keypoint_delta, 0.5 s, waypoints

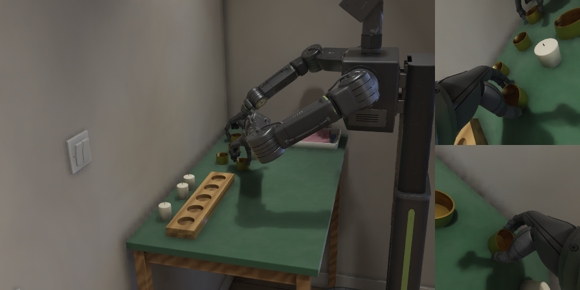R 50 716 2043, 0 100 0, -95 0 32, 52, tips 13 7 105, 20 74 105, 5 70 105, -8 34 56, -18 33 50. L 61 715 1746, 0 100 0, 73 0 -69, 54, tips 13 -6 105, 20 -77 106, 5 -70 105, -8 -33 56, -18 -33 50. Base. Camera 749, -2 35 94, 100 5 0

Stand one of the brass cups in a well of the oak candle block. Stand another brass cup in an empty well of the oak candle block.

R500500500495500502505500498t500499500i500490500m500498500r500500500l500500499 L500500500497500503503500497t500502500i500507500m500504500r500500500l499500500 B500500500
